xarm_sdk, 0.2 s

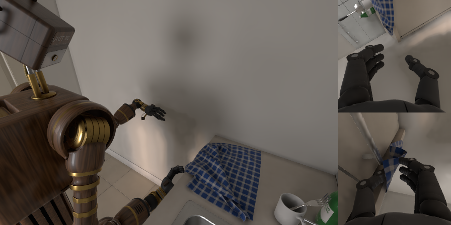R 434 -399 855, 90 -30 31, 27 96 12, 21, tips 0 -20 144, 23 18 146, 0 18 146, -23 19 147. L 665 -77 1007, 13 -95 -28, 48 30 -82, 49, tips 0 34 145, 23 -33 147, 0 -32 147, -23 -33 147. Camera -137 -731 1569, 72 53 -45, 59 -81 -2
right.set_servo_cartesian([434.0, -399.2, 855.5, 20.6, 70.8, 3.6])
right.set_gripper_position(139)
right.move_thumb(0.0, -19.9, 144.4)
right.move_index(23.0, 18.0, 146.5)
right.move_middle(0.0, 18.4, 146.5)
right.move_ring(-23.0, 19.0, 146.5)
left.set_servo_cartesian([664.9, -77.0, 1007.1, -108.5, 29.7, 178.1])
left.set_gripper_position(330)
left.move_thumb(0.0, 34.2, 144.9)
left.move_index(23.0, -32.5, 146.7)
left.move_middle(0.0, -32.5, 146.7)
left.move_ring(-23.0, -32.5, 146.7)

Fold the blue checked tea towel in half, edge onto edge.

right.set_servo_cartesian([434.3, -396.0, 856.1, 20.6, 70.8, 3.6])
right.set_gripper_position(92)
right.move_thumb(0.0, -15.9, 144.4)
right.move_index(23.0, 13.1, 146.5)
right.move_middle(0.0, 13.4, 146.5)
right.move_ring(-23.0, 14.0, 146.5)
left.set_servo_cartesian([664.8, -76.7, 1007.1, -108.5, 29.7, 178.1])
left.set_gripper_position(332)
left.move_index(23.0, -32.6, 146.7)
left.move_middle(0.0, -32.7, 146.7)
left.move_ring(-23.0, -32.7, 146.7)
